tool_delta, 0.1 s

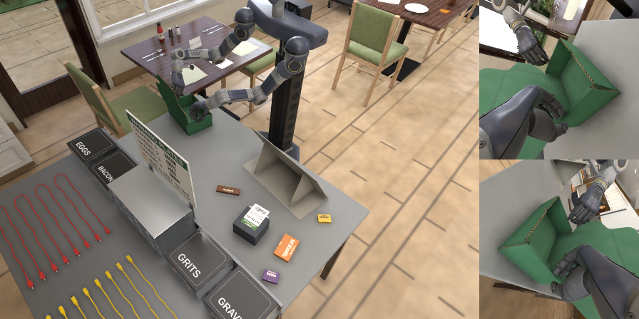R -384 1156 1545, -42 85 -31, 51 -6 -86, 13, tips 15 32 124, 20 59 125, 4 62 125, -13 62 122, -27 65 109. L -232 1155 1330, -41 87 -28, 63 5 -78, 13, tips 15 -32 125, 21 -60 125, 5 -60 125, -12 -62 122, -28 -64 109. Base. Camera 2035, 0 75 67, 100 0 0

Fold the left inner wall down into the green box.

R510497517502503499505t500500500i505510503m500500500r500500500l500500500 L496504496500500500499t500500500i500501500m499499500r500500500l500500500 B500500500
